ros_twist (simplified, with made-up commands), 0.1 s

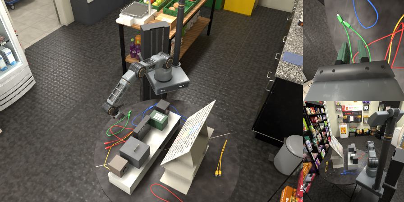R 307 -432 115, -25 50 -82, 93 36 -6, 24. Base. Camera 1545 -642 1535, -66 24 -72, 33 94 1

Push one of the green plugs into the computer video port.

twist: {linear: {x: -0.041, y: 0.050, z: -0.041}, angular: {x: 0.26, y: 0.19, z: 0.60}}
gripper: {position: 0.028}
cmd_vel: {linear: {x: 0.000, y: 0.000}, angular: {z: 0.00}}
